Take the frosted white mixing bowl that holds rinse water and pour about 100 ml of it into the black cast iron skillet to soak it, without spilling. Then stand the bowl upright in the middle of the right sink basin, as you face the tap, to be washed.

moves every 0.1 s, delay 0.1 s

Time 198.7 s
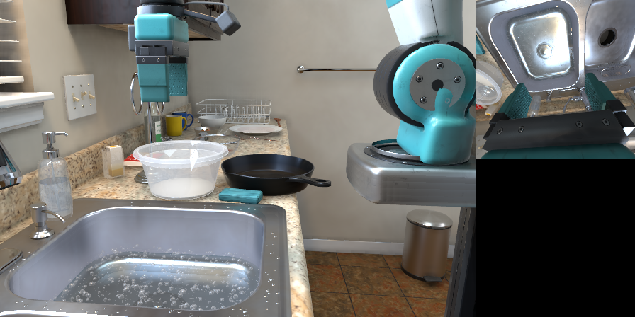C515 R472514391500600500490500400094e537423382

hold
R502501505500503501500
R504503512499509502497
R506506522498515504500
R508509529497520506500
R510509533497523507500
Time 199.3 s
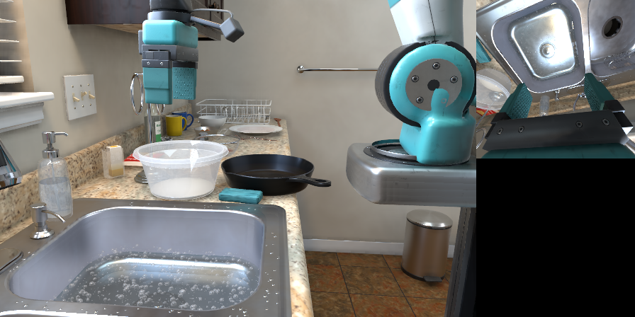C515 R474516399494600498470496405091e539422384

R510509535497524507496
R510510536496525507500
R510510536496525507500
R510511536497525507500
R510511536497524506496
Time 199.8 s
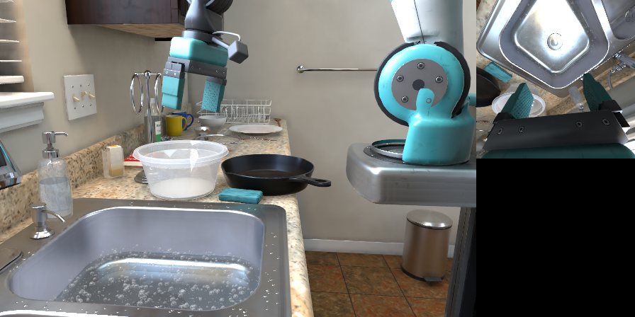C515 R480522420479598497430483431083e541422391

R510511537497525507500
R510511537497525507497
R510512537497525507500
R509512537497525507497
R509512537497525507500
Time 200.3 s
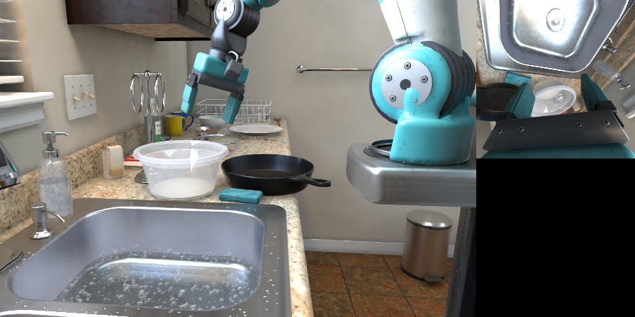C515 R484528438468595503411470466077e541424400

R509513538497525507496
R509514539497525506500
R509514538497524506496
R508515539497524507500
R508517539497524507493
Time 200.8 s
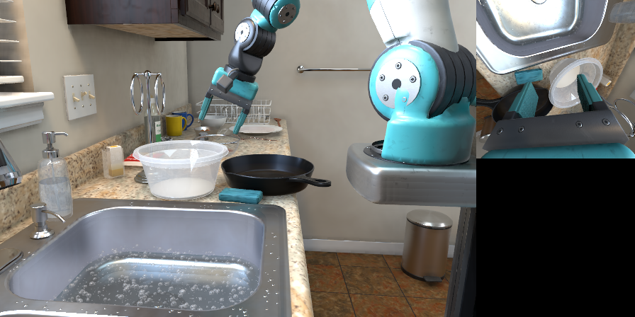C515 R489536460459590515411457514062e539430413

R506520539497525507500
R504523540497524507494
R501523533498518505500
R498522523499512503500
R496515512500506501500
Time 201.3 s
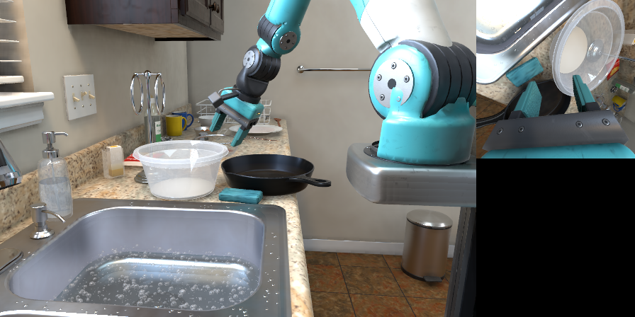C515 R490547476458587524424451543056e536439428

hold
hold
hold
R499501500500500500500
R497507503
R494514507
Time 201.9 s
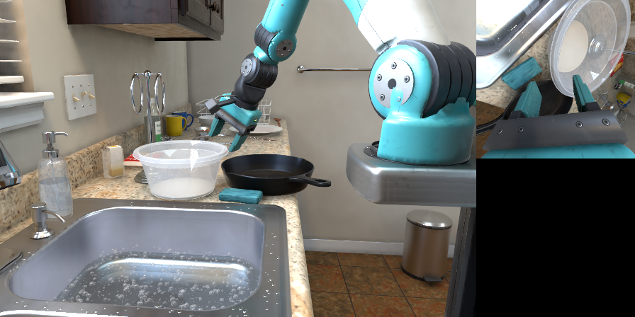C515 R489549477458587525425451544056e534441430

R491520509
R489523510
R489525509
R490524508
R491520507
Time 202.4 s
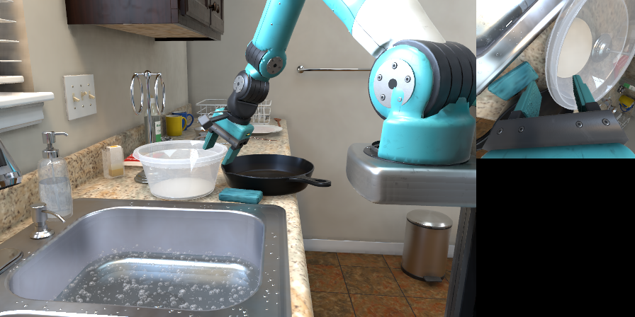C515 R483561483458587525425451545056e528451438

R492517506
R493514504
R494511503
R497506501
R499502500
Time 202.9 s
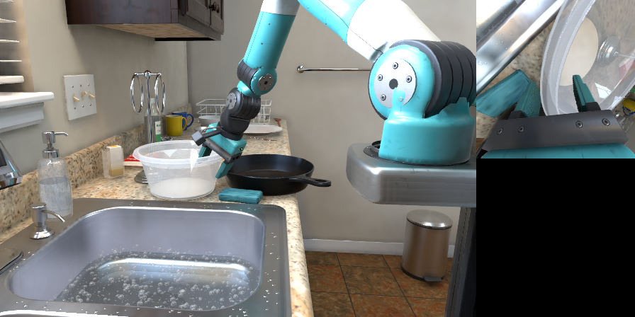C515 R480568485458587525425451544056e525457441

hold
R500500500500500500460
R500500500500500500460
R500500500500500500460
R500500500500500500470
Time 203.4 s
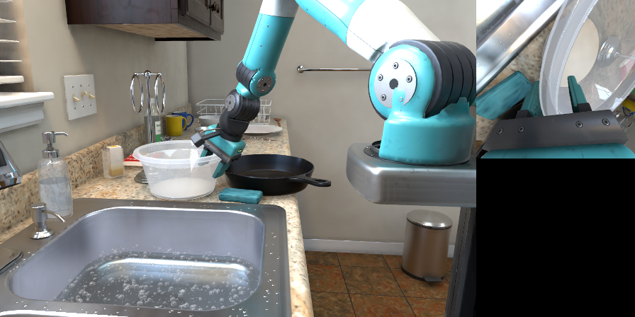C515 R480568485458587525425451544021e525458441

R500499500
hold
hold
hold
hold
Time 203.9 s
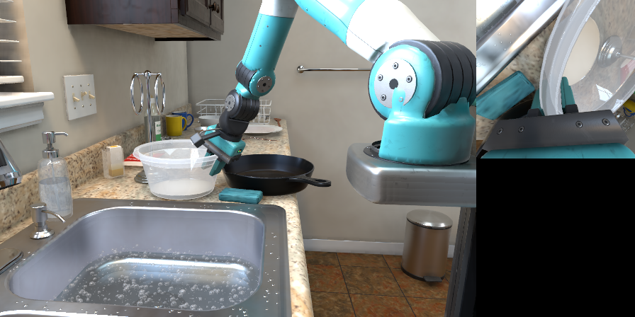C515 R480568485459588525424452545018e524458441

hold
R500498500
hold
hold
hold
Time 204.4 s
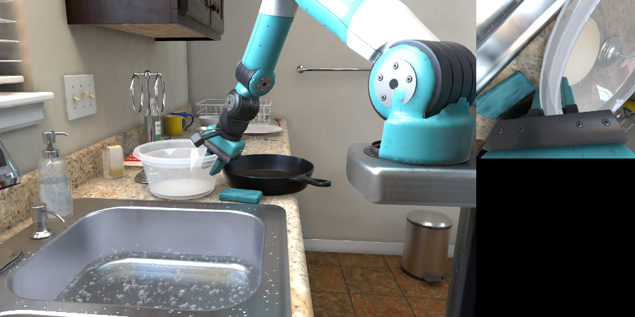C515 R480568485459588524424452545018e525457441

R501490498
R503480496
R507471490
R511467484
R515469477
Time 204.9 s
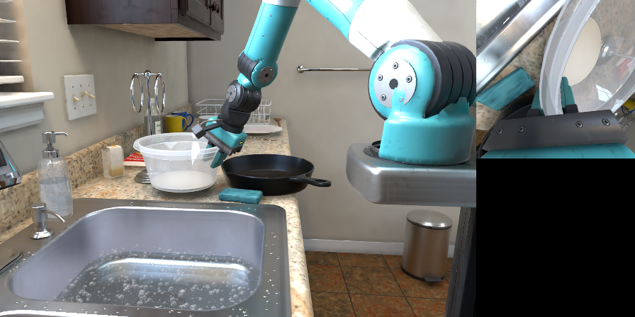C515 R482560482459588525424452545018e528448435

R518474474
R516484476
R512491482
R506496490
hold
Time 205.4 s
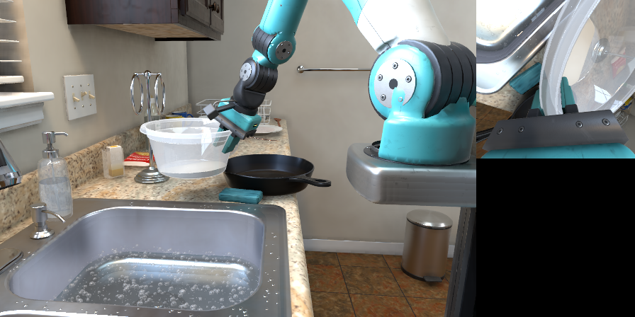C515 R490550471459588525425452545018e534439427

R500499500
hold
R500498500501500502500
R501498500500502503500
R503496500497504503500
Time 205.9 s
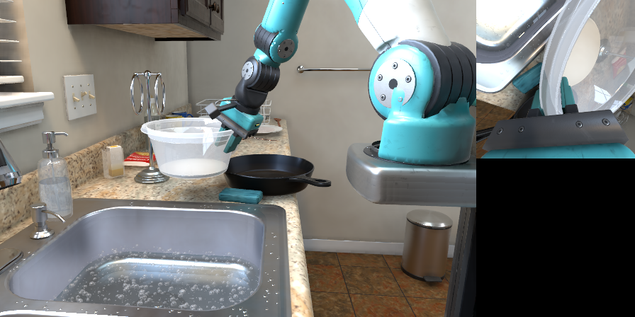C515 R490550470458587525426451546018e534439427

R504494500495506504500
R505492500494508506500
R505491500493509507500
R505489500491510507500
R505489500491511507500
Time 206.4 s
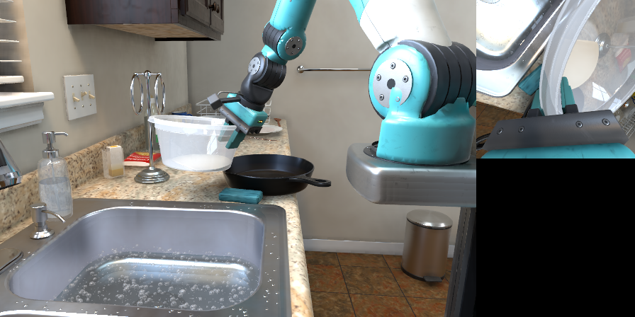C515 R493547470454586520436452560018e539437427

R505490500491511507500
R504490500491511507500
R503490500491510507500
R504490500492510507500
R504492500492510506500
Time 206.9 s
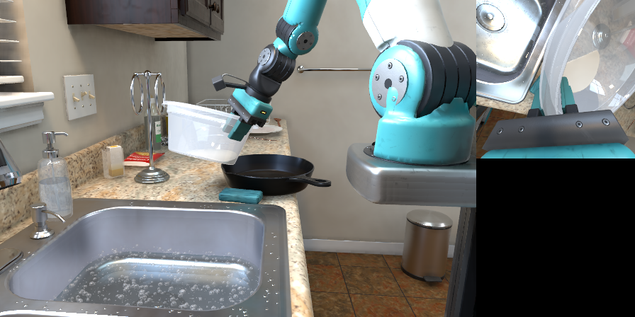C515 R495541470447584514457460581018e544436427

R503492500492510506500
R502492500492509506500
R503492500492509506500
R503492500493509506500
R503493500493509506500
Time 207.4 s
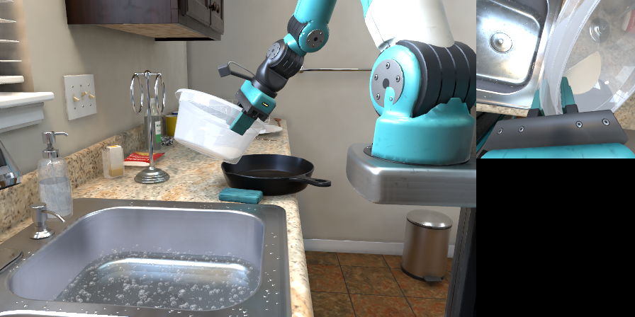C515 R496538470442581510474470592018e547435427

R503493500493510506500
R502494500493509506500
R502494500494508506500
R502495501494508505500
R502495501494508504500
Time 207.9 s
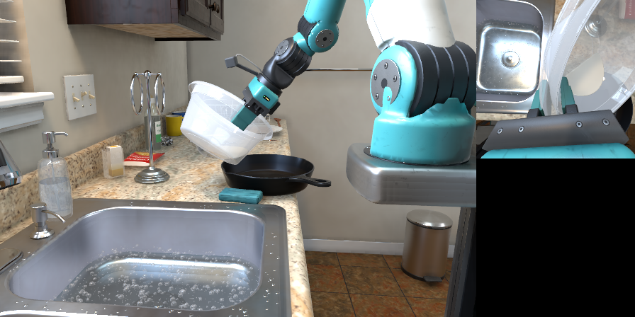C515 R497535470436576509493482598018e550435428

R502496501496506503500
R501497500498503503500
hold
R500499500500501501500
hold
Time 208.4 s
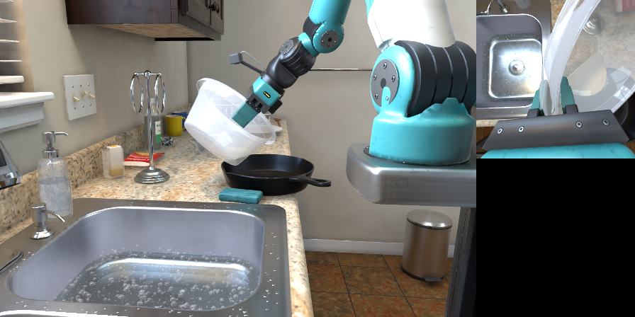C515 R498534470433574509501488599018e551435428

hold
hold
hold
hold
R502498501500500501500
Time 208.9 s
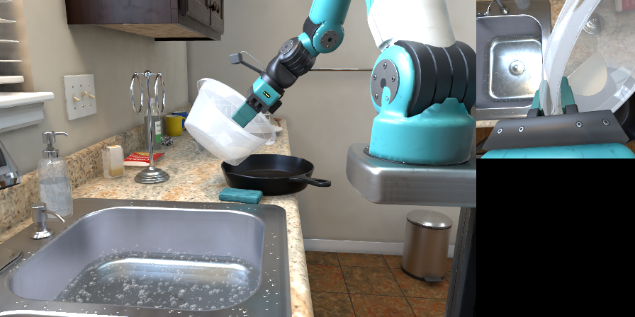C515 R498534470433574509501489599018e551435428

R503497502499500503500
R504497505498500505500
R504498507498500506500
R505498510497500507500
R506497510497500507500
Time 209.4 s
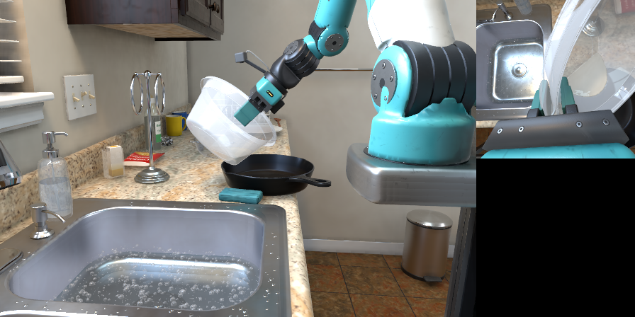C515 R500533473428569506502493600018e555438433

R507498511497500507500
R507499510497500507500
R506499508497500507500
R505498505497500506500
R504499503498500505500
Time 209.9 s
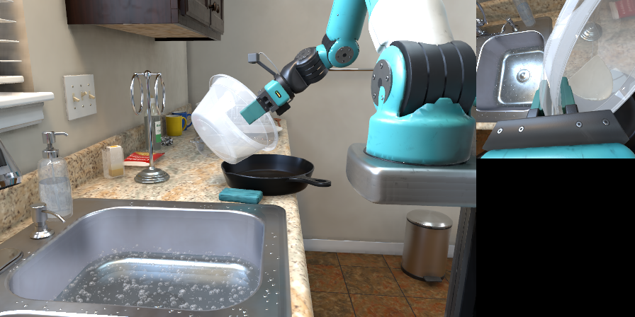C515 R503533478420561501502501600018e560444440

R504500502499500504500
R503500501499500504500
R503499502499500503500
R503499502499500503500
R502499501500500503500
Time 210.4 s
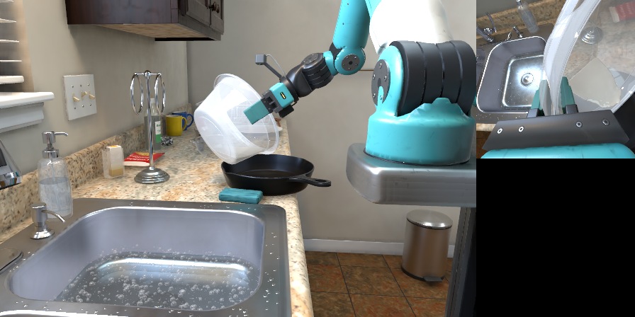C515 R505533479417555498501506600018e562447443

R502499501499501503500
R502499501499500503500
R503500502500500503500
R503500502500500502500
R502499501499500502500
